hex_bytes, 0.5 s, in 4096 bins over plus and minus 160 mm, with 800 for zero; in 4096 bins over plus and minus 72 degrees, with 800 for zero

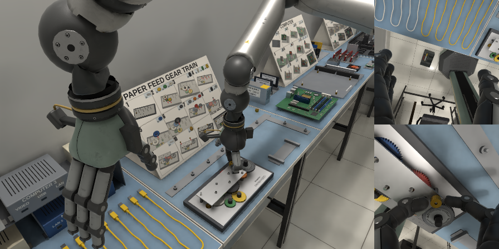R 108 572 631, 0 100 0, -12 0 99, 21, tips 0 -20 129, 23 101 130, 0 19 131, -23 98 133. L -115 306 286, 0 100 0, 49 0 87, 126, tips 0 76 145, 23 -74 147, 0 -74 147, -23 -74 147. Base. Camera 1426, -3 55 84, 100 5 0

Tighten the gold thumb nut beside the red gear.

8107F68038027FE42AD3F800800800800800800800800800800800800800800800800800800000800800800800800800800800800800800800800800800
